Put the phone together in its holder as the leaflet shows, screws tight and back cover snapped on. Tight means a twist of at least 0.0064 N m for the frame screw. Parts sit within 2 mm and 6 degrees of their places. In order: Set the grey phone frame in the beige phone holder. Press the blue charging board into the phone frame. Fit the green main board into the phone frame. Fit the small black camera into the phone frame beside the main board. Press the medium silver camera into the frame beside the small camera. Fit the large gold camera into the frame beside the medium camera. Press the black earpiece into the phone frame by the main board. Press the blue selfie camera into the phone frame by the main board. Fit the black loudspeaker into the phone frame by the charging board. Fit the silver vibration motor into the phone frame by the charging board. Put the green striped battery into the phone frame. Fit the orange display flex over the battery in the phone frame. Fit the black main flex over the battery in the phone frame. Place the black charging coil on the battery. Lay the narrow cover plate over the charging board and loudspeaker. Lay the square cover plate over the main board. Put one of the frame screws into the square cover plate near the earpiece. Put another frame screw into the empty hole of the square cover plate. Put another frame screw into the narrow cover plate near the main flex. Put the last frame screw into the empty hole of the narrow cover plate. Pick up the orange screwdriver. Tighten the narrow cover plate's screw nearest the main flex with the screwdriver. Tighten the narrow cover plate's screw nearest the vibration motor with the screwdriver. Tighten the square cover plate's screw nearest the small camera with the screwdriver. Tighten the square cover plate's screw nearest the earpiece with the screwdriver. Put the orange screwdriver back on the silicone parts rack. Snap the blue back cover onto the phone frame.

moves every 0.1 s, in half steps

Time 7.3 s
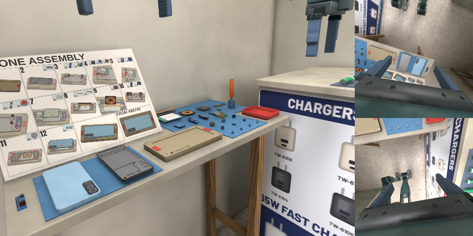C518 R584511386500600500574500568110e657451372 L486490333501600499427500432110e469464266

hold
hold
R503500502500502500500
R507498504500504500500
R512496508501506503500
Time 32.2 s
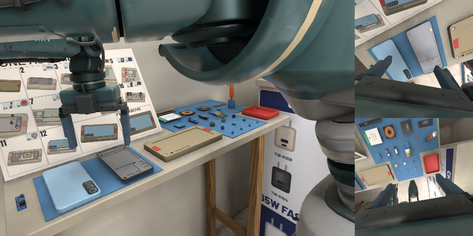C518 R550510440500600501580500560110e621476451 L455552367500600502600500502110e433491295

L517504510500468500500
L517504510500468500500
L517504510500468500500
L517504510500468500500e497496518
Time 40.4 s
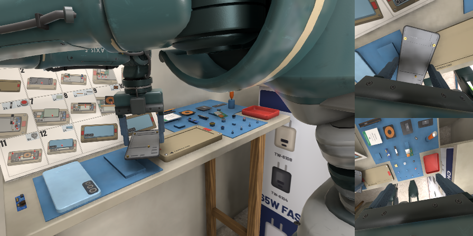C518 R550510440500600501580500560110e621477451 L478558383500600501600500503077e433495322

L530500520502534501500
L532500521500534500500
L533502520500534500500
L533500520500534500500e511494538
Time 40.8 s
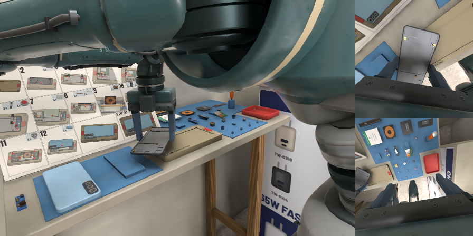C518 R550510440500600501580500560110e621477451 L485558387500600502597501478077e435495330

L533502520500534500500
L532500521500532500500
L532502521500534500500
L529500522501534498500
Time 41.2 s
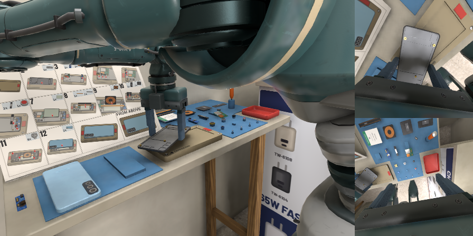C518 R550510440500600501580500560110e621477451 L492559392500600501589501454077e438495338

L530500520501534498500
L531500518500534500500
L533500520500534500500
L532500521500534500500
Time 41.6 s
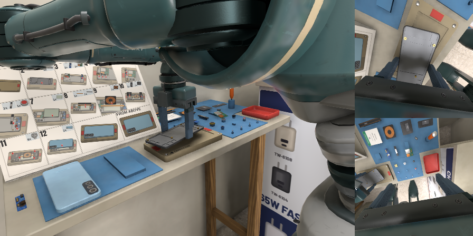C518 R550510440500600501580500560110e621477451 L498559396501600501574500433077e441495345

L530502523500534500500
L527502520500530500500
L518504513500520500500
L508508503
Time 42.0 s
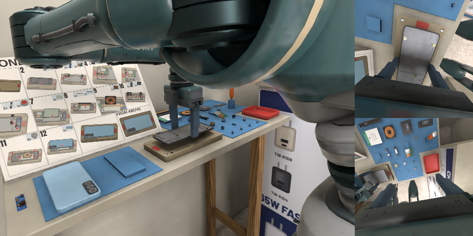C518 R550510440500600501580500560110e621477451 L503560399501600501561500421077e445496352

L501510498
L500512500
L500512500
L500510500
